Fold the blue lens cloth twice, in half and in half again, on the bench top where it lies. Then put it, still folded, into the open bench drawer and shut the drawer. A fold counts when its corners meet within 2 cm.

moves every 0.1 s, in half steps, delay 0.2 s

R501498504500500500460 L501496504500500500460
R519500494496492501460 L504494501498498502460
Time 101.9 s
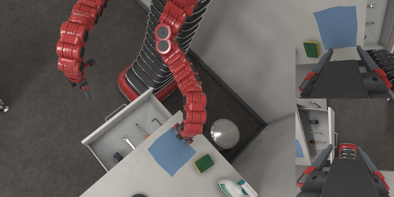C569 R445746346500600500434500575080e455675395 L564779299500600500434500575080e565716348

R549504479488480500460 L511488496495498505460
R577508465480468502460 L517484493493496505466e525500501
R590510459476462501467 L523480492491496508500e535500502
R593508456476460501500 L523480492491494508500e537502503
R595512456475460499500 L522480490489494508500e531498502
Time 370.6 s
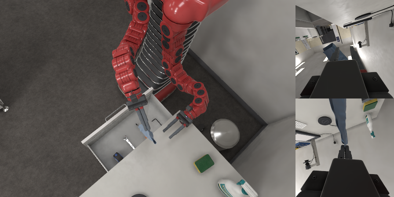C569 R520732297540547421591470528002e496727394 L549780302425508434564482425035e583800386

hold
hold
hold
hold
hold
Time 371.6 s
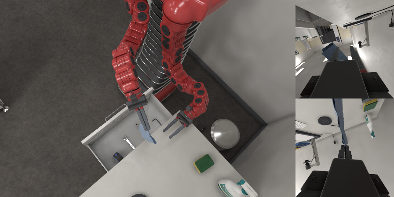C569 R520732297540547421591470528002e496727394 L549780302425508434564482425035e583800386

hold
hold
hold
hold
hold
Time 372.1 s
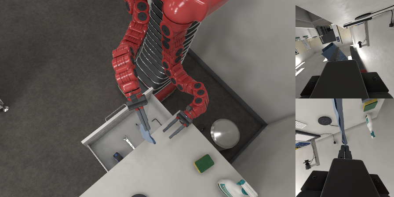C569 R520732297540547421591470528002e496727394 L549780302425508434564482425035e583800386

hold
hold
hold
hold
hold
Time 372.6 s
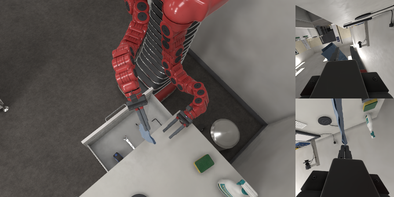C569 R520732297540547421591470528002e496727394 L549780302425508434564482425035e583800386

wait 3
R501496504498500502500
R497494505491496511500e503502506
R491492505485492520500
R487490506479490527500e501508510
R483490506478488531500e498508512
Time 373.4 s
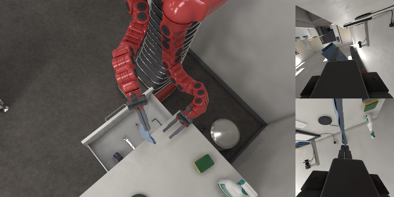C569 R520732297539546421591472529002e496727394 L549780302425508434564482425035e583800386

R487490508476488532500e495516511
R485490508476488532500
R487490508476488532500
R485488506476488532500
R485488506476488532500
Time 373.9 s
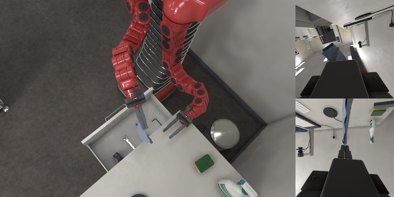C569 R517730298536542417592498539002e495730396 L549780302425508434564482425035e583800386

R487488506476486532500
R485490506476486532500
R485488506476486532500
R487488508476488532500
R487488508478488529500
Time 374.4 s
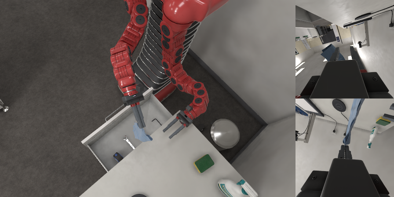C569 R514729299534536413585526545002e490735397 L549780302425508434564482425035e584800386

R491494505485492520500
hold
hold
hold
hold
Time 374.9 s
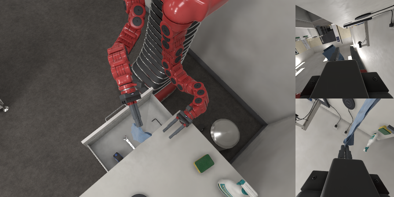C569 R512727300535530411575547546002e486739398 L549780302425508434564482425035e584800386

hold
R501496504
hold
hold
hold
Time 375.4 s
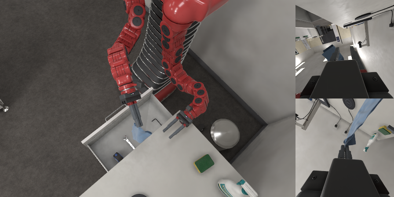C569 R512727300535530411575547546002e486739398 L549780302425508434564482425035e583800386

hold
hold
hold
hold
R488500502
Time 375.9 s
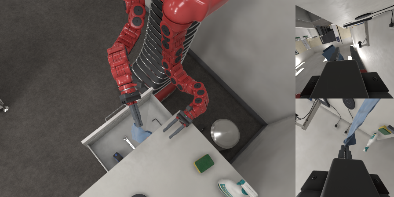C569 R512727300535530411575547546002e486739398 L549780302425508434564482425035e583800386

R423514484
R346532464
R285546450
R317536462
R395516482
R522490511
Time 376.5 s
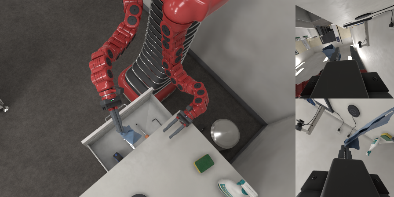C569 R487733293536531412575547547002e475738396 L549780302425508434564482425035e583800386

R628466535
R703450553
R663460542
R521490505 L500496502
R371526469
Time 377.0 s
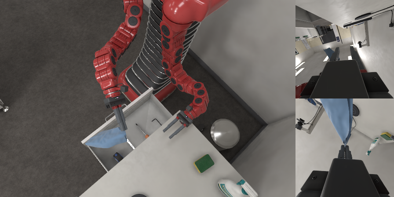C569 R501730297534531411575548545002e477739397 L549780302425508434564483425035e584800386

R315540459
R430512489 L496498503
R584474527
R699450554
R678456546 L506496503
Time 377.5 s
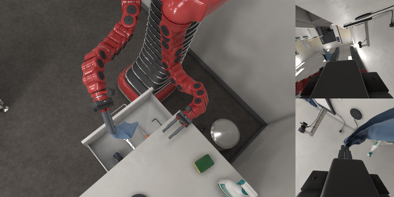C569 R485733294535530412575546546002e470737396 L548780302425509434564482425035e584800386

R599474527500498500500
hold
R500496502
hold
L503496504
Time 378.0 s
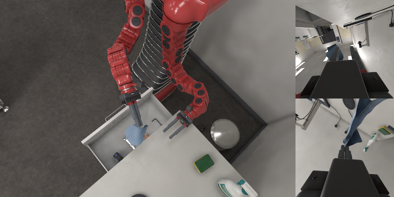C569 R511727300535531411575547546002e486739398 L549780302425508434564482425035e584800386

hold
hold
hold
hold
hold
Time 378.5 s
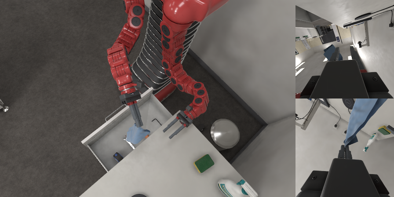C569 R512727300535531412575547546002e486739398 L549780302425508434564482425035e584800386

hold
hold
hold
hold
hold
